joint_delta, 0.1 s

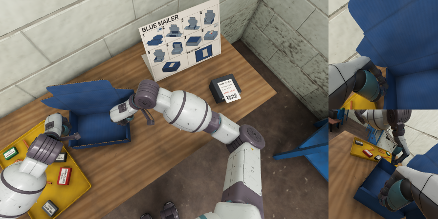R joints 56 42 -36 117 72 -76 -25, 592 -97 101, 2 4 -100, 26 96 4, 0, tips 20 53 152, 30 63 155, 6 59 152. L joints 63 44 -50 123 23 -89 62, 666 153 103, 6 0 -100, -99 -9 -6, 0, tips 21 -54 152, 31 -64 154, 6 -60 153. Torso joints 467. Base. Camera 286 -161 978, 30 -13 -94, -41 -91 0

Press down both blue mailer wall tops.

R498498497492500501495500t503513495i499491495m500500500 L497499496492496505498501t505475489i498518492m501507497 T499
